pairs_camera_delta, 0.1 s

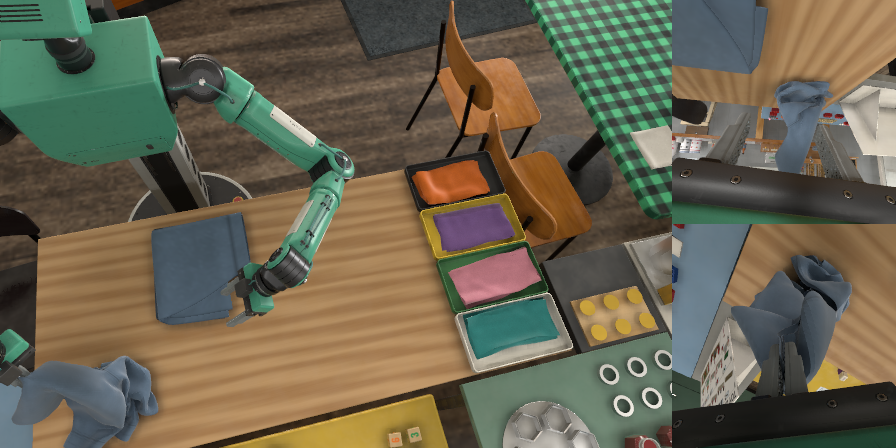R -623 314 916, 2 61 79, 56 -67 49, 4. L -253 197 1086, -73 50 47, 28 84 -46, 70. Base. Camera 1293, 3 -41 -91

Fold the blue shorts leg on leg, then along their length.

R: position x=+4 y=-6 z=-13 rotation rx=-1.1 ry=+0.4 rz=-0.2 grip=-2 | L: position x=+7 y=-2 z=+7 rotation rx=+0.3 ry=-1.0 rz=+0.9 | base forward=+0 left=+0 turn_left=+0.0
